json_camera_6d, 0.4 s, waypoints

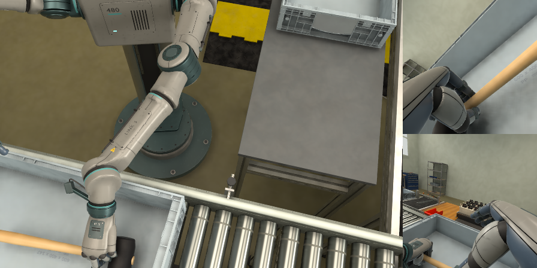R -420 74 780, 52 64 56, -11 71 -70, 93, tips 15 -10 122, 21 103 119, 4 105 123, -13 105 119, -28 102 98. L -246 298 967, 4 63 78, 15 -77 62, 12, tips 16 -33 121, 24 -60 122, 8 -61 122, -8 -29 64, -17 -31 56. Camera 1235, -1 -41 -91
{"right": {"position": [-0.420, 0.074, 0.780], "rotation": [0.845, -0.300, -0.443, -0.114, 0.707, -0.698], "gripper": 0.093, "thumb": [0.015, -0.010, 0.122], "index": [0.021, 0.103, 0.119], "middle": [0.004, 0.105, 0.123], "ring": [-0.013, 0.105, 0.119], "little": [-0.028, 0.102, 0.098]}, "left": {"position": [-0.246, 0.298, 0.967], "rotation": [-0.989, -0.089, 0.122, 0.145, -0.773, 0.618], "gripper": 0.012, "thumb": [0.016, -0.033, 0.121], "index": [0.024, -0.060, 0.122], "middle": [0.008, -0.061, 0.122], "ring": [-0.008, -0.029, 0.064], "little": [-0.017, -0.031, 0.056]}}

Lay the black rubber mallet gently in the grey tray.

{"right": {"position": [-0.420, 0.073, 0.779], "rotation": [0.845, -0.301, -0.443, -0.115, 0.706, -0.698], "gripper": 0.093, "thumb": [0.015, -0.010, 0.122], "index": [0.021, 0.103, 0.119], "middle": [0.004, 0.105, 0.123], "ring": [-0.013, 0.105, 0.119], "little": [-0.028, 0.101, 0.098]}, "left": {"position": [-0.246, 0.301, 0.975], "rotation": [-0.982, -0.062, 0.177, 0.159, -0.777, 0.609], "gripper": 0.000, "thumb": [0.021, -0.069, 0.101], "index": [0.020, -0.040, 0.115], "middle": [0.005, -0.045, 0.114], "ring": [-0.008, -0.029, 0.063], "little": [-0.016, -0.031, 0.057]}}
